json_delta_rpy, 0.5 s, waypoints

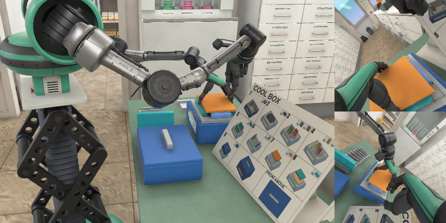R 562 -222 257, 2 1 -100, 33 94 1, 26, tips 15 26 124, 24 68 126, 7 67 125, -10 40 66, -21 39 59. L 599 -69 127, -1 -2 -100, -96 29 0, 96, tips 15 21 119, 21 -113 120, 4 -113 121, -12 -113 119, -28 -106 101. Base. Camera -87 -1085 630, 38 83 -41, 91 -41 1

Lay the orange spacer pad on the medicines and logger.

{"right": {"position": {"x": 0.5, "y": 0.5, "z": 0.4}, "rotation": {"roll": 0.0, "pitch": 0.2, "yaw": 0.1}, "thumb": {"thumb_x": -0.4, "thumb_y": -0.7, "thumb_z": 0.2}, "index": {"index_x": 0.0, "index_y": 0.5, "index_z": -0.6}, "middle": {"middle_x": 0.0, "middle_y": -0.1, "middle_z": 0.0}, "ring": {"ring_x": 0.0, "ring_y": 0.0, "ring_z": 0.1}, "little": {"little_x": -0.1, "little_y": 0.0, "little_z": -0.8}}, "left": {"position": {"x": -0.6, "y": 0.4, "z": -3.4}, "rotation": {"roll": 0.1, "pitch": 0.1, "yaw": 0.0}, "thumb": {"thumb_x": -0.1, "thumb_y": 1.8, "thumb_z": -1.2}, "index": {"index_x": 0.1, "index_y": -2.5, "index_z": -1.4}, "middle": {"middle_x": -0.2, "middle_y": -2.8, "middle_z": -1.1}, "ring": {"ring_x": -0.1, "ring_y": -2.9, "ring_z": -2.0}, "little": {"little_x": 0.0, "little_y": -3.0, "little_z": -2.0}}, "base": {"forward": 0.0, "left": -0.1, "turn_left": -0.1}}
